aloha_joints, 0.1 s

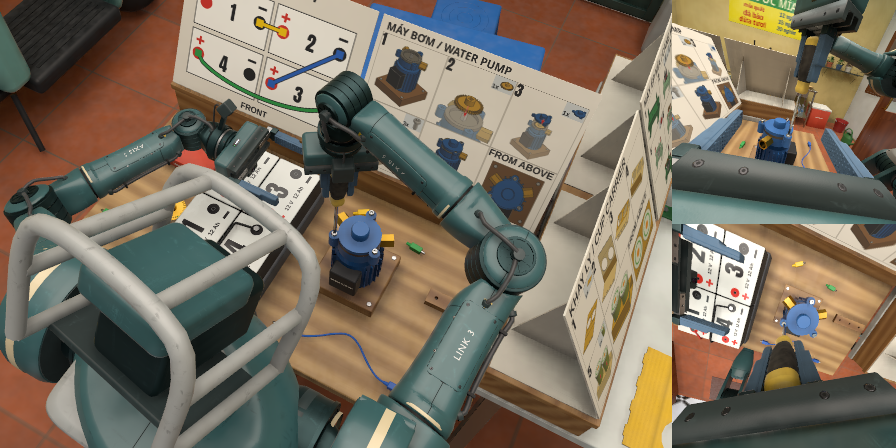R joints 100 10 -79 85 -81 103 -137, 438 18 314, 0 1 -100, 56 -83 0, 29. L joints 39 50 -43 92 -32 63 -86, 466 128 244, 0 -100 0, -100 0 0, 110. Torso joints 355. Base. Camera -98 -231 1163, 48 22 -85, 47 -88 3
[0.672, 0.877, -0.749, 1.601, -0.556, 1.093, -1.500, 1.00, 1.752, 0.171, -1.380, 1.479, -1.411, 1.797, -2.389, 0.26, 0.355, 0.000, 0.000, 0.000]

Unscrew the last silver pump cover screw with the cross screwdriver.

[0.672, 0.877, -0.749, 1.601, -0.556, 1.093, -1.501, 1.00, 1.755, 0.171, -1.378, 1.477, -1.409, 1.799, -2.391, 0.00, 0.355, 0.000, 0.000, 0.000]
